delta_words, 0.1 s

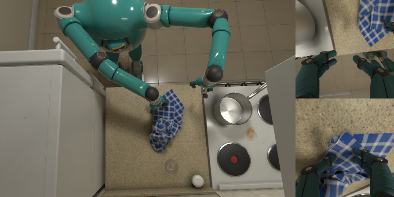R 64 1130 160, 23 96 -16, 74 -6 67, 40, tips 0 -29 145, 12 28 147, -12 28 147. L 275 1003 256, -1 100 0, -99 -1 16, 40, tips 0 29 145, 12 -28 146, -12 -28 146. Camera 1152, -1 98 19, 100 1 0

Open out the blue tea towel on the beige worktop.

R right 1 down 2 open 1t500500500i500500499m500500499 L right 0 open 1t500501500i500500500m500500500
